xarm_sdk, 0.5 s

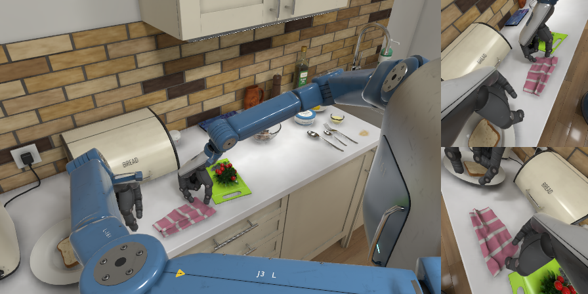R 620 -377 937, -16 17 -97, 97 -16 -19, 22, tips 21 36 176, 21 97 178, 9 61 105, -14 57 94, -30 55 85. L 766 -184 1012, -18 17 -97, -19 96 21, 22, tips 21 -36 176, 22 -97 178, 9 -62 105, -14 -57 94, -31 -56 84. Camera 370 439 1765, 16 -80 -58, -98 -19 -2
right.set_servo_cartesian([620.3, -377.3, 937.2, -168.9, -8.1, 78.8])
right.set_gripper_position(139)
right.move_thumb(21.3, 35.6, 176.2)
right.move_index(21.3, 97.1, 178.3)
right.move_middle(9.2, 61.5, 105.2)
right.move_ring(-13.9, 57.0, 94.3)
right.move_little(-30.3, 55.4, 84.8)
left.set_servo_cartesian([766.0, -184.5, 1012.1, 168.0, -8.1, -167.3])
left.set_gripper_position(138)
left.move_thumb(21.4, -36.0, 176.3)
left.move_index(21.7, -96.7, 177.9)
left.move_middle(9.0, -62.4, 105.4)
left.move_ring(-13.8, -56.6, 93.6)
left.move_little(-30.5, -55.6, 84.3)

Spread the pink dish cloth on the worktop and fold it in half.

right.set_servo_cartesian([603.8, -376.6, 934.9, -168.5, -8.0, 78.7])
right.set_gripper_position(145)
right.move_thumb(21.5, 35.7, 176.1)
right.move_index(20.6, 98.7, 178.6)
right.move_middle(9.0, 62.4, 105.6)
right.move_ring(-13.9, 57.0, 94.6)
right.move_little(-29.6, 55.0, 84.3)
left.set_servo_cartesian([765.7, -184.8, 1012.0, 168.0, -8.1, -167.3])
left.move_thumb(21.7, -35.7, 176.9)
left.move_index(21.2, -96.7, 177.9)
left.move_middle(8.9, -62.3, 105.4)
left.move_ring(-13.9, -56.6, 93.7)
left.move_little(-30.3, -55.7, 84.3)
